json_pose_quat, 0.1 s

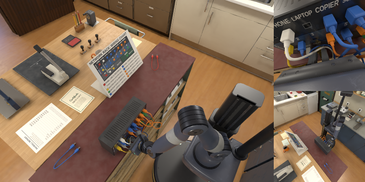R 262 -419 909, 1 -77 -64, -100 -1 0, 15. Base. Camera 567 -151 2005, -47 -33 -82, -57 82 0
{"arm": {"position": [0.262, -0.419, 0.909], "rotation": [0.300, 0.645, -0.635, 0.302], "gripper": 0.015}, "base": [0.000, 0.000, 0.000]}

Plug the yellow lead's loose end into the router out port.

{"arm": {"position": [0.263, -0.426, 0.909], "rotation": [0.301, 0.644, -0.634, 0.305], "gripper": 0.000}}
